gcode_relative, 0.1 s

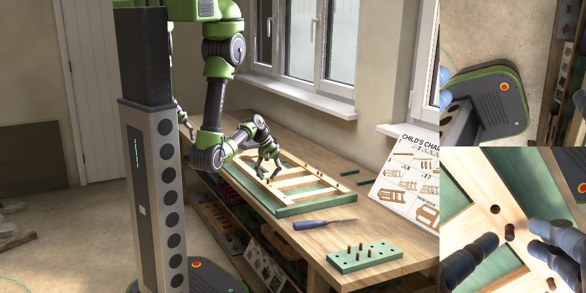R 328 -189 72, -1 7 -100, -69 72 6, 25, tips 0 -21 146, 12 22 147, -12 20 147. L 276 401 114, 0 0 -100, 94 -35 -1, 111, tips 0 65 146, 12 -63 147, -12 -63 147. Base. Camera -853 -1361 774, 59 74 -32, 78 -63 -3

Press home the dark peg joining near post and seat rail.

T1 G91 G1 X-2.5 Y3.6 Z0.8 A-1.1 B-0.2 C0.0 S24.2
